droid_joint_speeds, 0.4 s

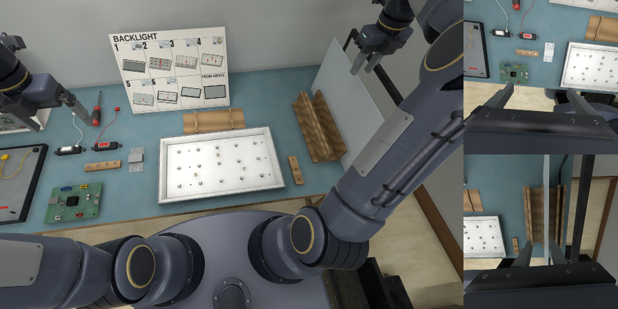R joints 11 25 -16 64 -11 83 -27, 484 -459 308, 0 1 -100, 5 -100 -1, 36. L joints 2 3 -5 94 -20 81 -4, 388 339 334, 0 0 -100, 0 -100 0, 110. Torso joints 541. Base. Head -8 62. Camera 36 -9 736, 47 -7 -88, -15 -99 0

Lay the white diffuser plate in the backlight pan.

[0.06, 0.05, -0.02, -0.06, 0.04, -0.01, 0.04, 0.68, 0.00, 0.00, 0.00, 0.00, 0.00, 0.00, 0.00, 0.00, 0.000, 0.000, 0.000, 0.000, 0.00, 0.00]
